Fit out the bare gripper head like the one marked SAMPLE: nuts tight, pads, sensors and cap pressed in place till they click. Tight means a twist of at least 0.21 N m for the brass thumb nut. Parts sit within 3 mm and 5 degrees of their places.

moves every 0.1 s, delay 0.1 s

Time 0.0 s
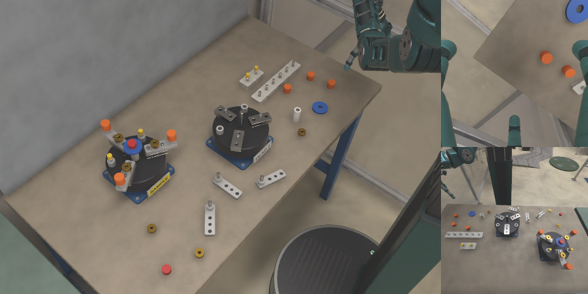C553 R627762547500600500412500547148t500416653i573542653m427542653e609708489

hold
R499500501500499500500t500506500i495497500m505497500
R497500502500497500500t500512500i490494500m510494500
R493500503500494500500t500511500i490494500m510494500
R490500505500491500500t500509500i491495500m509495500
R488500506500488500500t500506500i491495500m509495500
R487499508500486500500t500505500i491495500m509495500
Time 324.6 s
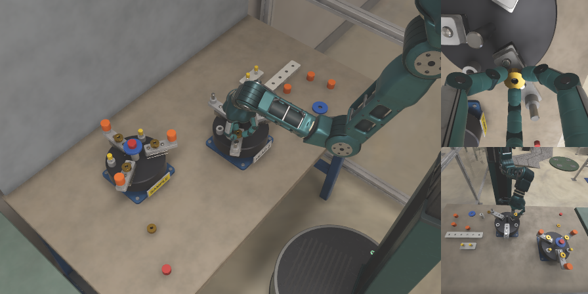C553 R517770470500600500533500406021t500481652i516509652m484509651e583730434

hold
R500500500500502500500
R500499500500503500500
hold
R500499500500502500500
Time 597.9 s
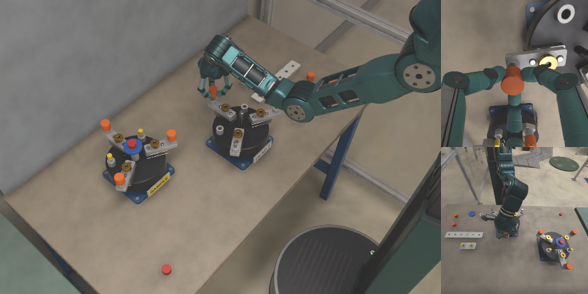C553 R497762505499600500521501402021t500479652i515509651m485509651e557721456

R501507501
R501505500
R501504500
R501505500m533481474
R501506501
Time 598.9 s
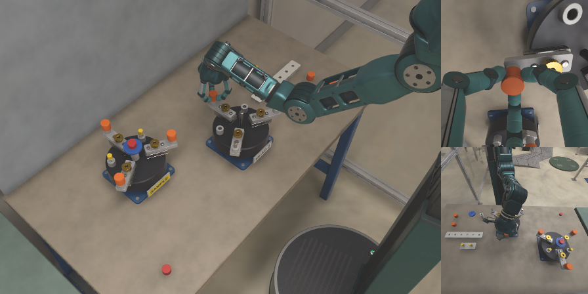C553 R497767505499600501521501402021t500479652i515509651m485509651e558721455

R502503500
R502501500
R502499500
R501498501
R501497501
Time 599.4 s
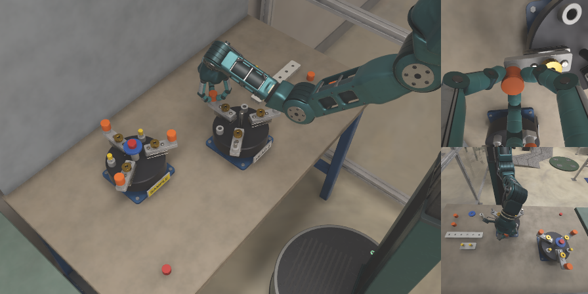C553 R497767505499600500521500402021t500479652i515509651m485509651e558722455

hold
hold
R501499500
hold
hold
hold
R501500500
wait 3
Rt500521489i475486483m525485483
Rt500506497i492496496m508495496
Rt500499500i501500500m499500500
Rt500499500
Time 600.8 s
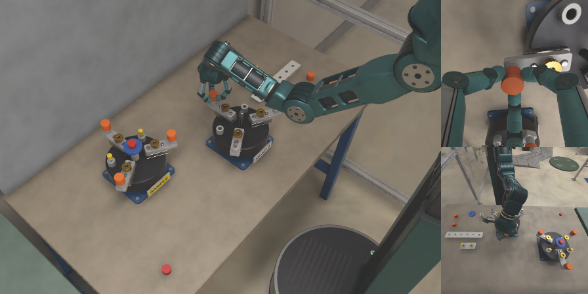C553 R497767504499600500521500402024t500477652i516509652m483510652e558721455

R500500500t500499500i501501500m499501500
Rt500498500i502501500m499501500
R500500500t500494500i507504500m494504500
Rt500491500i510506500m490506500
Rt500494500m492505500
Ri505503501
hold
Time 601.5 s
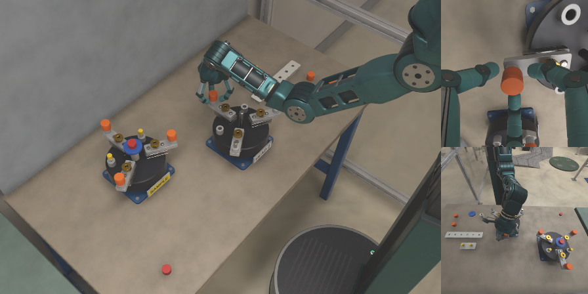C553 R497767505500600500521500402044t500468652i525515652m474515652e558721455

hold
R500495500t500501500
R501489501
R500485501
R501482501
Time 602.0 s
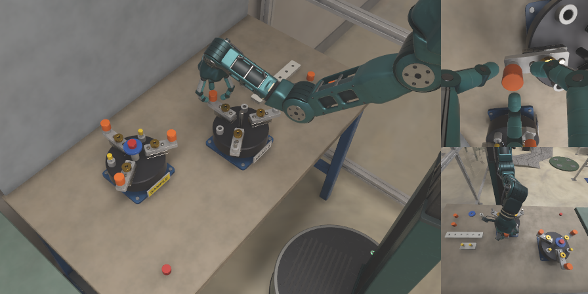C553 R497764505499600500521500402046t500469652i527516653m473516652e558721456

R502476501500501499500
R506472503m500500501
R517478510500503500500
R529489518500505500500
R537499522499506500500
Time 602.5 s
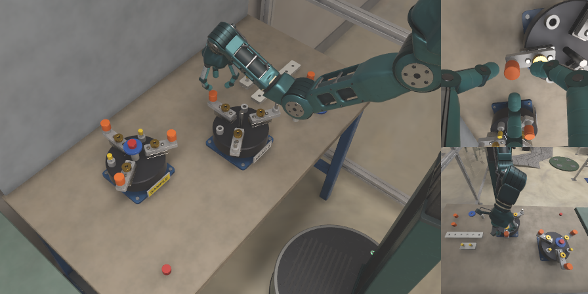C553 R502752508500600500518500402046t500469652i527516653m472516653e557720458

R539504524500506500500
R539506524500506499500
R537506524500506499500
R536507524500506500500
R537508524500506500500
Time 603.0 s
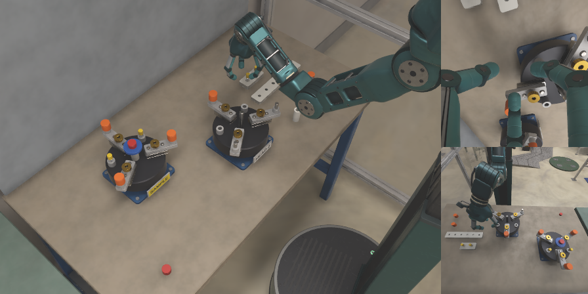C553 R522755520500600500507500400046t500469652i527516653m473516653e567724462

R538508525500506499500
R538508525500506499500
R538508525500506500500
R539509524500506500500
R539508523501506500500
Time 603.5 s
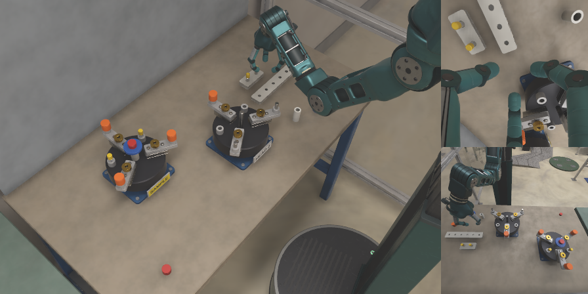C553 R542759534500600499496499400046t500469652i527516653m473516653e577727467

R539508523501506500500
R538507524501506500500
R539507525500506499500
R538507525500506499500
R538508524500506500500
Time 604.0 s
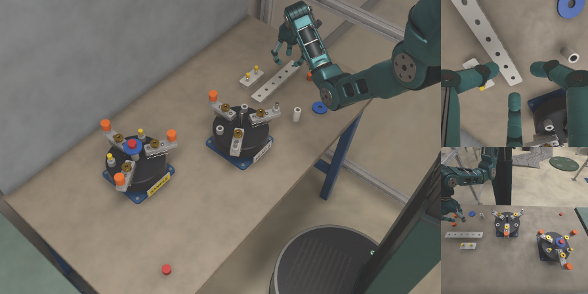C553 R563763546500600500485500401046t500469652i527516653m473516653e586727472

R538511523501506500500
R537515523501505500500
R532523521500505500500
R526529518500504499500
R519531513501503499500
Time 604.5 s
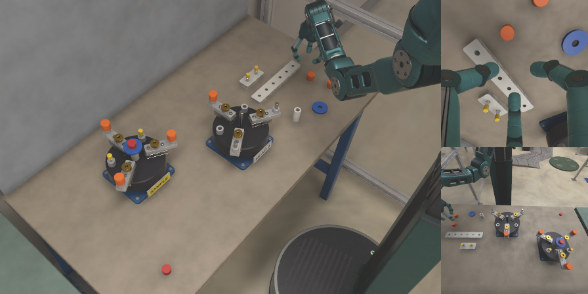C553 R581772558500600499475499403046t500469652i527516653m473516653e593725478

R514529509
R510523506501501500500
R508517505501501500500
R506512503
R505509502
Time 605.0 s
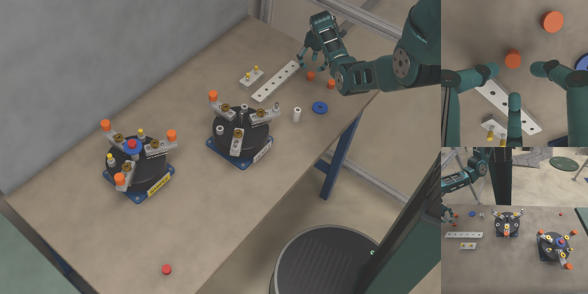C553 R588784563500600500472500404046t500469652i527516653m473516653e596723481

R502505501
hold
hold
hold
R499504499
R499509499
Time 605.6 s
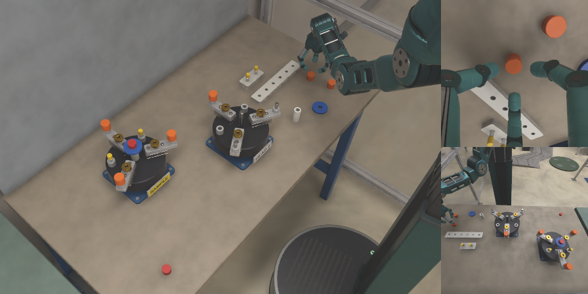C553 R588786563500600500472500404046t500469652i527516653m473516653e597723481

R499515500
R498518501
R499520500
R500519500
R500516500
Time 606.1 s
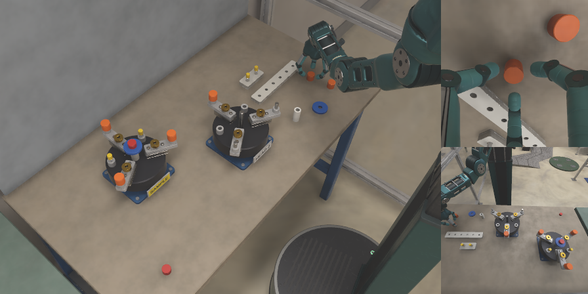C553 R588795563501600500473500404046t500469652i527516653m473516653e596722483

R500512501
R500506501
hold
hold
Rt500502501i497498500m503498500
Rt500504501i495497500m505497500
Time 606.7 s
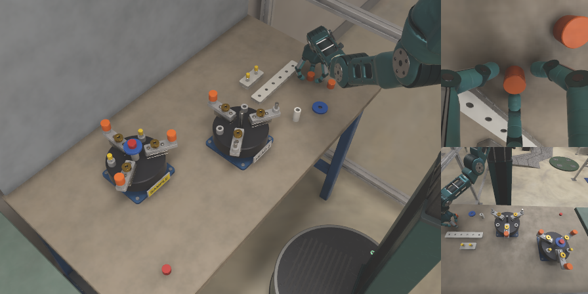C553 R588799563500600500473500404046t500469652i527516653m473516653e596720485

Rt500504500m505497500
Rt500506500i495497500m505497500
Rt500506500i495497500m505497500
Rt500505500i495497500m505497500
Rt500506500i495497500m505497500
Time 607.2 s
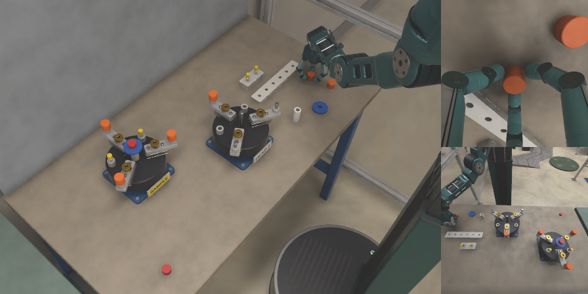C553 R588799563500600500473500404029t500477653i520512653m480512653e596720485

Rt500506500i495497500m505497500
Rt500502499i498499499m503499499
Rt500512494i484491491m516491491
Rt500523487i471483480m529483479
Rt500530481i464479471m536479470
Rt500529482m535480471
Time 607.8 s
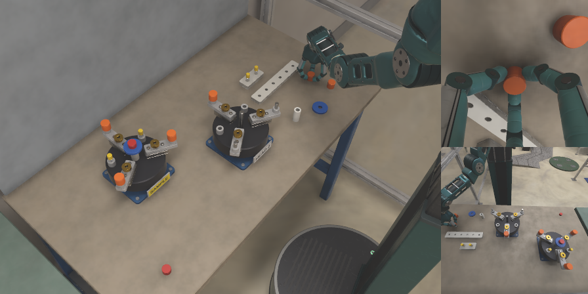C553 R588799563500600500473500404022t500481652i517510652m484509652e596720485

Rm535480472
hold
Rt500528483
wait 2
R500496500
R500492500
R500487499
R500483499
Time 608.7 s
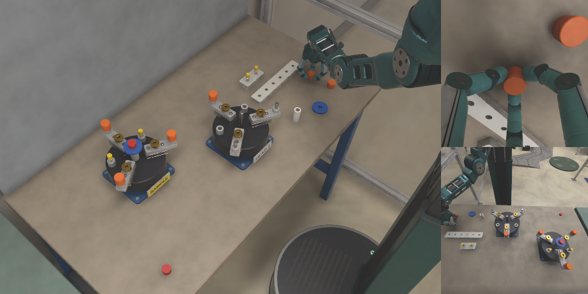C553 R588798563500600500472500404021t500481652i517510652m484509652e596720484

R499476498
R497471496
R493467489500498500500
R488466480499495500500
R484467474499494500500
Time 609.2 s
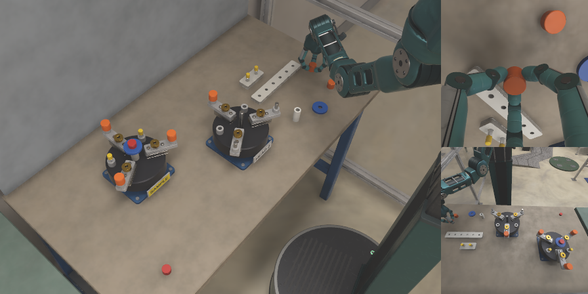C553 R587785561500600501473501404021t500481652i517510652m484509652e596725479

R481470470499494500500
R481473468499493500500
R481474468499493500500
R482475468499493500500
R482475468499493500500
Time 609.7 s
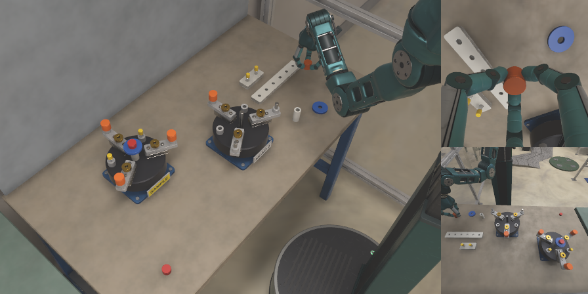C553 R577769545500600501485501401021t500481652i517510652m484509652e594732468

R481476467499493500500
R480478467499493500500
R479480466499493500500
R478482466499492500500
R477485464499492500500
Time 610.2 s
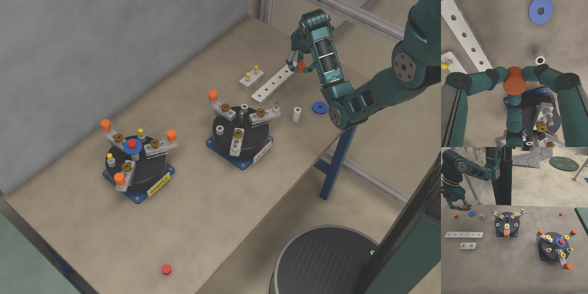C553 R567756528500600501498501400021t500481652i516510652m484509652e591735460

R476489464499492500500
R476493463499493500500
R476496464499493500500
R478497467499493501500
R482497471499494501500
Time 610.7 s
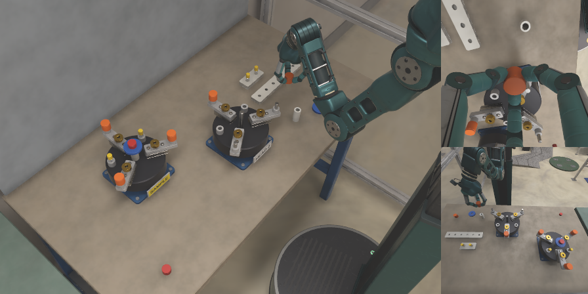C553 R555751509500600500512500401021t500481652i516509652m484509652e588737452

R487497477500495500500
R490499482
R493499487499498500500
R496499491499498500500
R498499496
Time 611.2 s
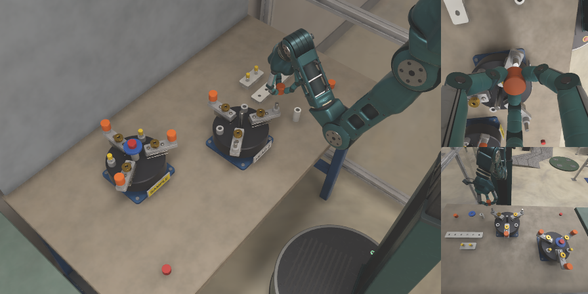C553 R549750497500600500519500402021t500481652i516509652m484509652e587738447

hold
hold
R500504500
R499507500
R499511501
